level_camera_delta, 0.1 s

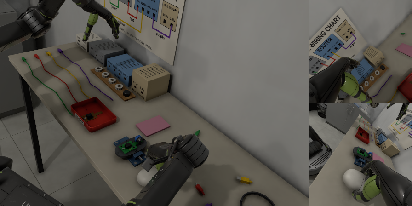R 83 665 540, 0 100 0, -45 0 89, 36, tips 15 12 125, 16 81 126, 6 44 71, -10 40 63, -21 39 56. L -141 446 960, 0 100 0, -88 0 -47, 96, tips 15 12 123, 21 -106 124, 4 -106 125, -13 -107 122, -28 -104 102. Base. Camera 685, 7 60 80, 99 -12 0

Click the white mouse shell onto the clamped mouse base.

R500474501500498500485t501513498i501486498m500500498r500500498l501501498 L500500500 B500500500
